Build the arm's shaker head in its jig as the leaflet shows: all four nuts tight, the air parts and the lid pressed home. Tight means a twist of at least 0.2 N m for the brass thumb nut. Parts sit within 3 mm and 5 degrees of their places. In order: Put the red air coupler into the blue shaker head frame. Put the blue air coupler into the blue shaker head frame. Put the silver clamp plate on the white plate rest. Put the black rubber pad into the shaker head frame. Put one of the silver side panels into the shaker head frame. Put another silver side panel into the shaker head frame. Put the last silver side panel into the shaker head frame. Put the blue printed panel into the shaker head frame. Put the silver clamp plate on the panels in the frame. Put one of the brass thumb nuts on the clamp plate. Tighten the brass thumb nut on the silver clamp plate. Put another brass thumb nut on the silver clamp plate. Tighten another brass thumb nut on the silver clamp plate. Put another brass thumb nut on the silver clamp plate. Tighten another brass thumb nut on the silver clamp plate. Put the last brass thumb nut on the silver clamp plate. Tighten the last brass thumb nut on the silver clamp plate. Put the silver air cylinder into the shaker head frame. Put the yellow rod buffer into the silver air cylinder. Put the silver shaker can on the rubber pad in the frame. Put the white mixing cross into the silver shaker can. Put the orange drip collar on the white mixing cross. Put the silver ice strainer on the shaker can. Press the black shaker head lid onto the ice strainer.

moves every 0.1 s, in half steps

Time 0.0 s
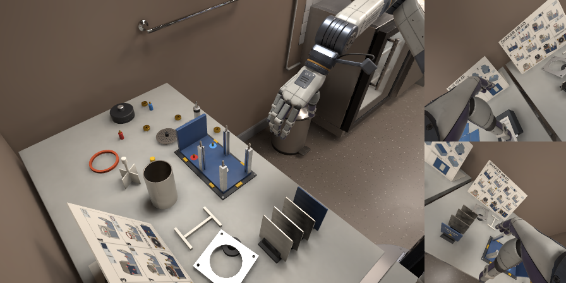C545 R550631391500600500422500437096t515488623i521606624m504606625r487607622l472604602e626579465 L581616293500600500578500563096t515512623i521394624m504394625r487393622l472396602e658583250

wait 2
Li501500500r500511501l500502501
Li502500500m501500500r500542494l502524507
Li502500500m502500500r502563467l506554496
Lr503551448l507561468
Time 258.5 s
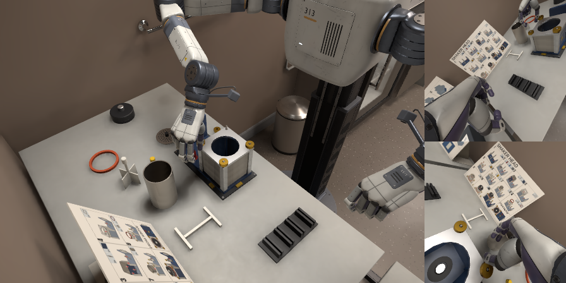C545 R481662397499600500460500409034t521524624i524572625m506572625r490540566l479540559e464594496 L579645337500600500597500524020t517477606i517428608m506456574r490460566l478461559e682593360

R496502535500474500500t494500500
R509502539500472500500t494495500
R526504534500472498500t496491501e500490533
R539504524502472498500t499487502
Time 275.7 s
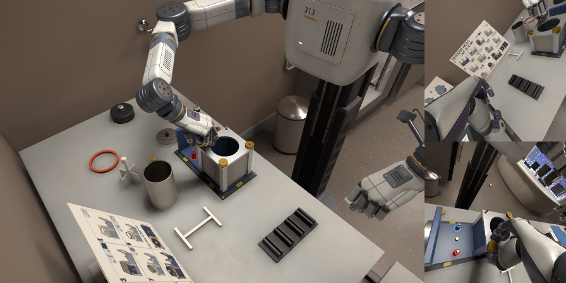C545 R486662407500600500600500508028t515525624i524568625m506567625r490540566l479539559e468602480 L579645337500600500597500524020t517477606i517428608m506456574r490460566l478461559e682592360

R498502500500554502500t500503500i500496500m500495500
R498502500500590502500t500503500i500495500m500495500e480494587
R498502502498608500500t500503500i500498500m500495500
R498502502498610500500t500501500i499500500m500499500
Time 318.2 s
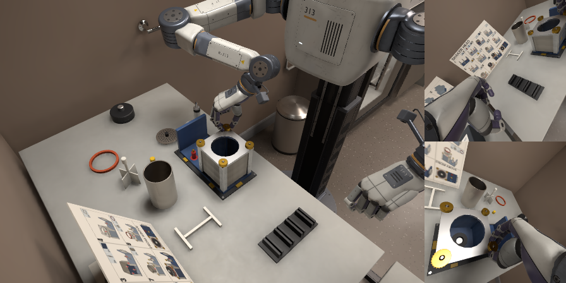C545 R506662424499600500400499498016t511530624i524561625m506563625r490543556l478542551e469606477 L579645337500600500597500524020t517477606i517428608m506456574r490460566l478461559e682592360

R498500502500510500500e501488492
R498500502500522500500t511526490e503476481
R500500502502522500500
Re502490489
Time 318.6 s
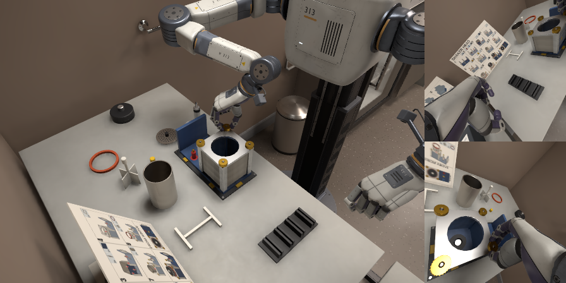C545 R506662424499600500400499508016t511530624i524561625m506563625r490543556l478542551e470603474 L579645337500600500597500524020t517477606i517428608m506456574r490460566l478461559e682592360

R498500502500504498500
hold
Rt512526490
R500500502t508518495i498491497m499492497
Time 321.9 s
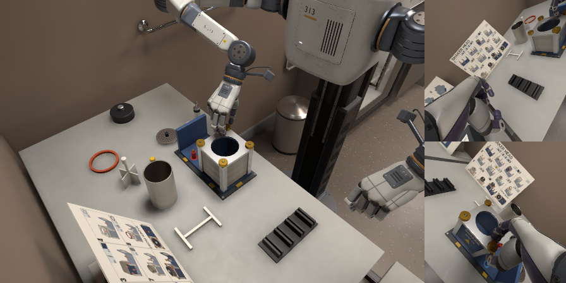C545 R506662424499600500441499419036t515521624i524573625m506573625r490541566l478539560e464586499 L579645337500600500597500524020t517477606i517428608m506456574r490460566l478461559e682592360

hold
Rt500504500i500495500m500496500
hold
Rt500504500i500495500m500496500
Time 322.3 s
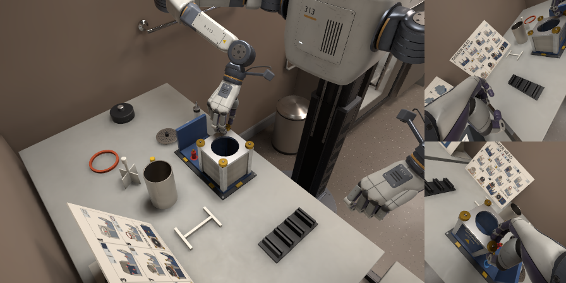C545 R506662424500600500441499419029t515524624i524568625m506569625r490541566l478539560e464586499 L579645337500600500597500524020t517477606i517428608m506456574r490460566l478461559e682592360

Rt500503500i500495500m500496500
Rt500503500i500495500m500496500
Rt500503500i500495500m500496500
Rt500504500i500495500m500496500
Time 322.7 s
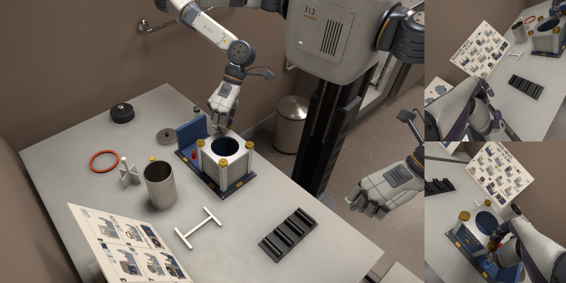C545 R506662424500600500441499419022t515527624i524564626m506564625r490541566l478539560e464586499 L579645337500600500597500524020t517477606i517428608m506456574r490460566l478461559e682592360

Rt500499500i500500499m500496500
Ri500500499m500496500
Rt501508498i499495499m500498499
Rt501517496i498490498m500494497r500500497l501500497
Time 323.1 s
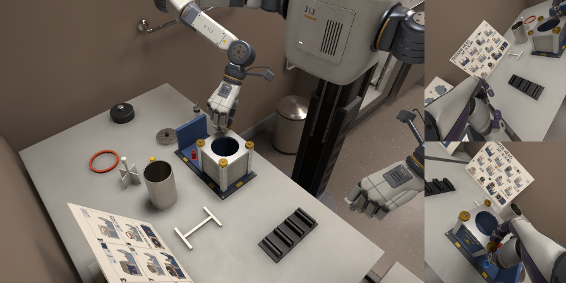C545 R506662424500600500441499419020t515527624i524563625m506563625r490541566l478539560e464586499 L579645337500600500597500524020t517477606i517428608m506456574r490460566l478461559e682592360

hold
Rt502518495i498490497m500492497r500500497
Ri499489497r500500497l501500498
Rl501500498
Rr500500497l500500498
Rr500500497l500500498
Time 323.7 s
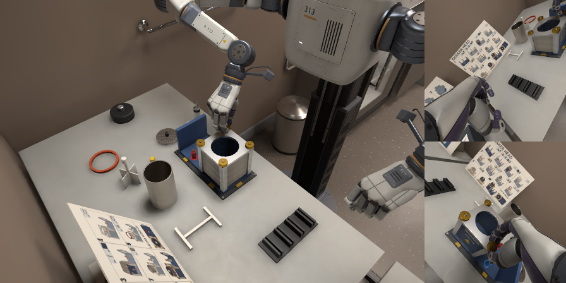C545 R506662424500600500441499419018t515529624i525561626m507562625r490541561l479539555e464586499 L579645337500600500597500524020t517477606i517428608m506456574r490460566l478461559e682592360

hold
R500500500500504500500r500501497l500501498
R500500500500516500500
R500500500500528500500e504506467
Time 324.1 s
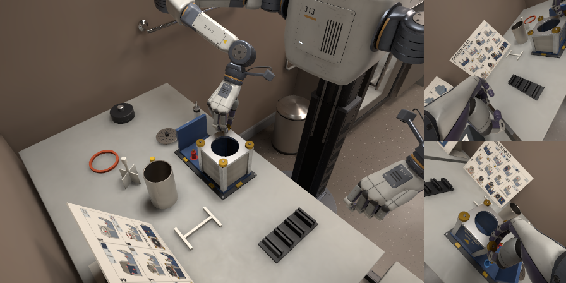C545 R506662424500600500440499420018t514529624i525561626m507562625r490541558l479540553e464587498 L579645337500600500597500524020t517477606i517428608m506456574r490460566l478461559e682592360

R500500500500534500500t503518495r500501499l500501499
R500500500500530500500
R500500500502518500500t506519494i497490496l500501499
Rt506518494r499501499
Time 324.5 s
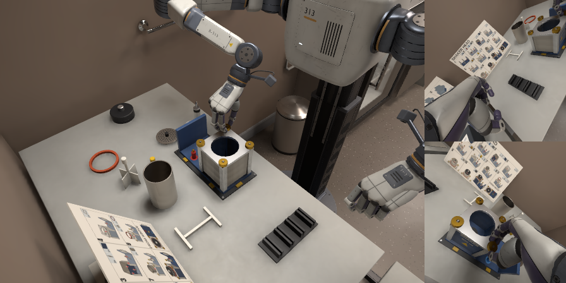C545 R506662424500600499425499434018t513529624i525561626m507562625r490542557l478541552e465588492 L579645337500600500597500524020t517477606i517428608m506456574r490460566l478461559e682593360

R500500500500502500500
Rt506520493i498489496m499491496
Rt506523493i498488496m499490496
Rt506526491i497487495m499489495
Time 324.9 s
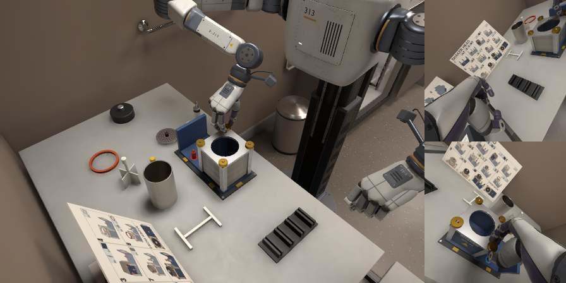C545 R506662424500600500424500436017t514529624i525561625m506562625r490543556l478542551e465588492 L579645337500600500597500524020t517477606i517428608m506456574r490460566l478461559e682592360

R500500500500510500500
R500500500500522500500i497486495
R498500500500522500500e506502475
hold
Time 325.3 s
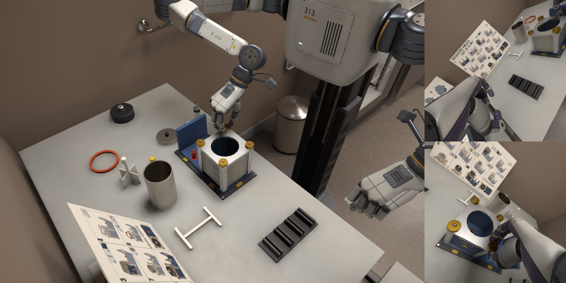C545 R506662424500600500417500444017t513529624i524560625m506562625r489543556l478542551e465589488 L579645337500600500597500524020t517477606i517428608m506456574r490460566l478461559e682592360

R498500502500504500500
hold
hold
R498500502502514500500
R498500502500526500500t508525491
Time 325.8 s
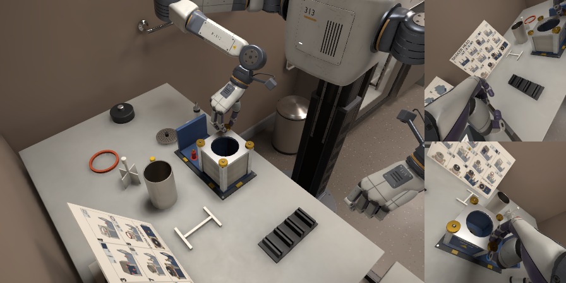C545 R506662424500600500416500445017t513530624i525560625m506562625r489543556l478542551e466589487 L579645337500600500597500524020t517477606i517428608m506456574r490460566l478461559e682592360

R498500500500522500500
hold
R498500502
Rt510526491
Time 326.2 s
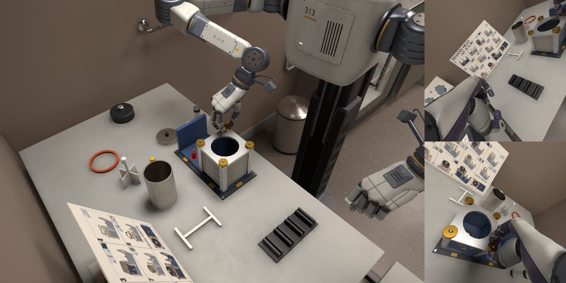C545 R506662424500600500411500455016t512530624i525560625m506562625r489543556l478542551e466590484 L579645337500600500597500524020t517477606i517428608m506456574r490460566l478461559e682592360

hold
R498500502500510500500
R498500502500522500500
R498500502500524500500
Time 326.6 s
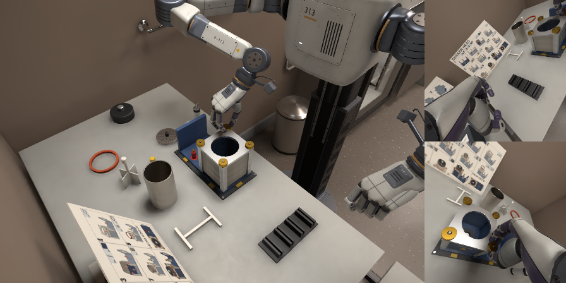C545 R506662424500600499408500461016t513530624i525560625m506563625r489543556l478542551e467591483 L579645337500600500597500524020t517477606i517428608m506456574r490460566l478461559e682592360

hold
R498500502502506500500t511526490
hold
hold
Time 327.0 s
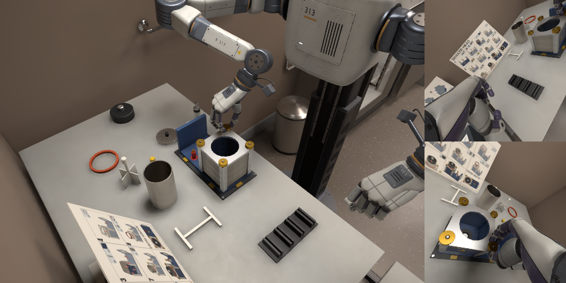C545 R506662424500600500406500466017t513529624i525560625m506563625r489543556l478542551e467592481 L579645337500600500597500524020t517477606i517428608m506456574r490460566l478461559e682592360

Rt509520493i497490496m500491496
Rt503507499i499497499m500497499
Rt500499500i500501500m500501500
Rt500497500i500503500m500503500
Rt501495500i500505500m500505500
Rt502492500i500512500m500509500r500499502l501498502
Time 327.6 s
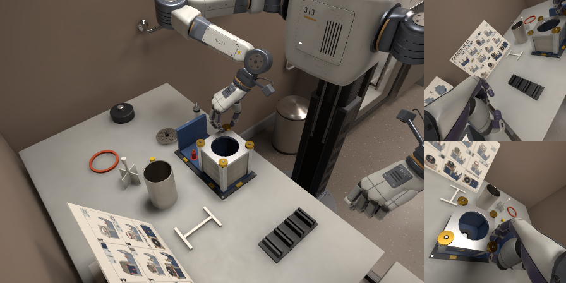C545 R506662424500600500406500467026t513525624i525564625m506567625r490543556l478542551e467592481 L579645337500600500597500524020t517477606i517428608m506456574r490460566l478461559e682592360

Rt502494500i499512500m500506500r500498506l501497503
Rt502497500i499506500r500499504l500498505
Rt501500500r500499503
Rr500500502l501500502
Rl501500502
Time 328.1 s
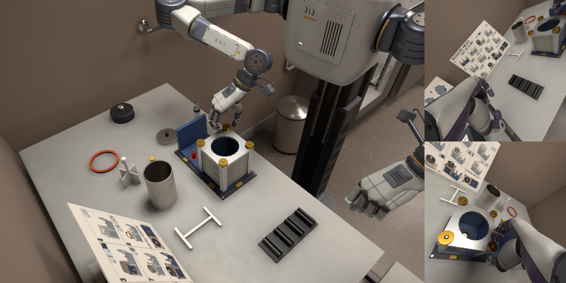C545 R506662424500600500406500467036t515521624i524573625m506572625r490541562l478539556e467592481 L579645337500600500597500524020t517477606i517428608m506456574r490460566l478461559e682592360

Rr500500502
Rr500500502l500500502
Rr500500502
Rr500500502l500500502
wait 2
R500490500r500500501
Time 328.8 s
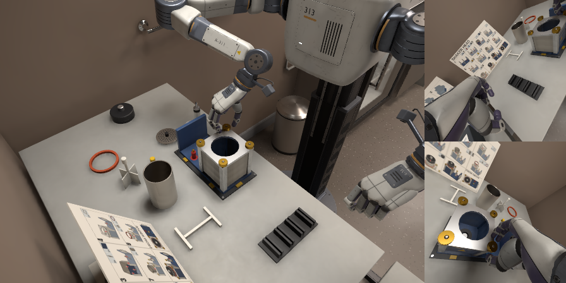C545 R506662424500600500406500467036t515521624i524573625m506572625r490541565l478539560e467592481 L579645337500600500597500524020t517477606i517428608m506456574r490460566l478461559e682592360

R500480500e502484500
R500476500e500480502
R500478500e500482502
R500486500
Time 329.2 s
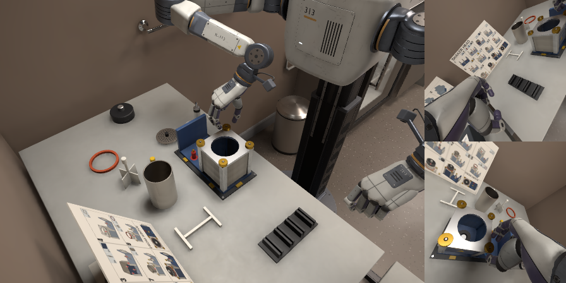C545 R506657424500600500406500467036t515521624i524573625m506572625r490541566l478539560e467589482 L579645337500600500597500524020t517477606i517428608m506456574r490460566l478461559e682592360

hold
hold
hold
R494490503500498500500t500499500i500501500m500501500
R487480508498492500500
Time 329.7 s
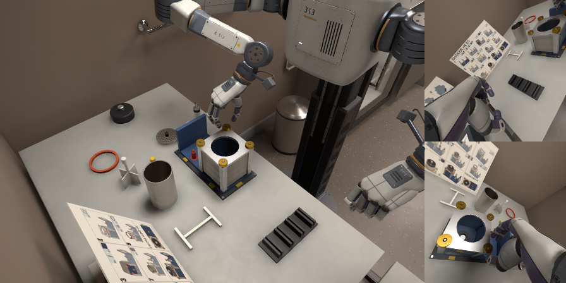C545 R506656424500600500406500467037t515521624i524573625m506572625r490541566l478539560e467588482 L579645337500600500597500524020t517477606i517428608m506456574r490460566l478461559e682592360

R471474519498482500500m500501500
R457478532500472500500
R439480547500460500500
R429484561500450500500e500488689
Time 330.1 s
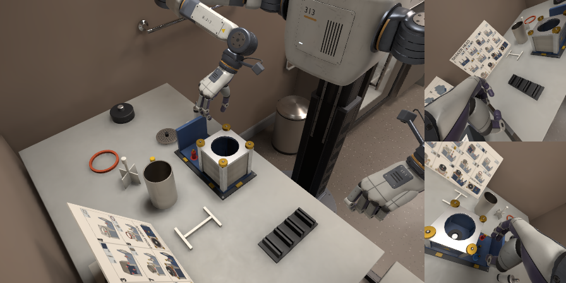C545 R496651431500600500416500446038t515520624i524574625m506573625r490541566l478539560e464584501 L579646337500600500597500524020t517477606i517428608m506456574r490460566l478461559e682592360

R426496580500440500500e526502721
R433508593500434500500
R448516598500434500500
R462518596500440500500
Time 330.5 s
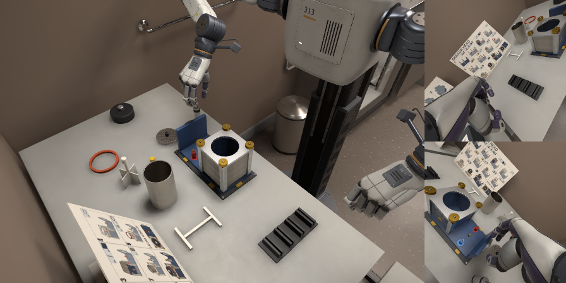C545 R484653449500600501447500415038t515520624i524574625m506573625r490541566l478539560e473587545 L578645337500600500597500524020t517477606i517428608m506456574r490460566l478461559e682592360

R475524590500446500500
R484530582498452500500
R490534569498460500500
R493534554500470500500
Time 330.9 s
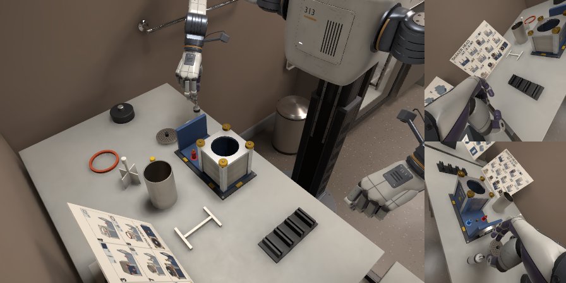C545 R481658464500600499473500404038t515520624i524574625m506573625r490541566l478539560e491595568 L579645337500600500597500524020t517477606i517428608m506456574r490460566l478461559e682592360

R498532533500482500500
R498528514500492500500
R500520502
R500512498
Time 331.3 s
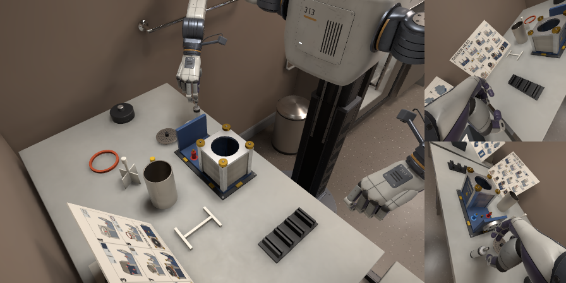C545 R480664468500600499481499402038t515520624i524574625m506573625r490541566l478539560e495596571 L579645337500600500597500524020t517477606i517428608m506456574r490460566l478461559e682592360

hold
hold
hold
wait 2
R500514502
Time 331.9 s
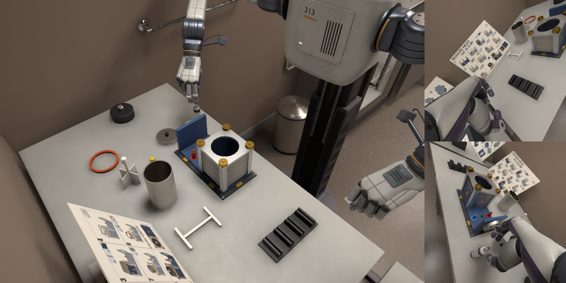C545 R480664468500600500481500402038t515520624i524574625m506573625r490541566l478539560e494596571 L579645337500600500597500524020t517477606i517428608m506456574r490460566l478461559e682592360

R500530502502498502500
R498542502
R500544500
R500546502
